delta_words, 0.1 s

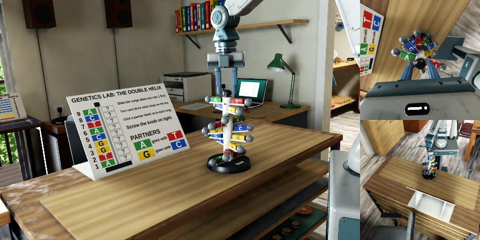R 143 137 994, 0 100 1, 96 0 -29, 36. Camera 401, -1 22 98, 100 6 0

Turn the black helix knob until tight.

R right 1 up 1 ccw 6 close 36
